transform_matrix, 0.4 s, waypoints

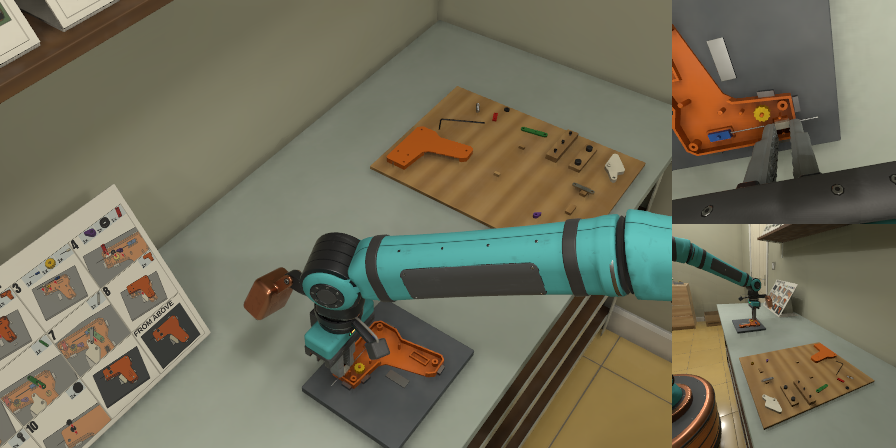R 516 390 40, 0 0 -100, -36 93 0, 14. Camera -66 717 1060, 60 -34 -73, -53 -85 -4
matrix: -0.934 -0.357 0.002 0.516 -0.357 0.934 -0.001 0.390 -0.002 -0.001 -1.000 0.040; gripper: 0.014

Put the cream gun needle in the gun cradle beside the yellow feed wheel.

matrix: -0.934 -0.357 0.002 0.517 -0.357 0.934 -0.001 0.390 -0.001 -0.001 -1.000 0.040; gripper: 0.028
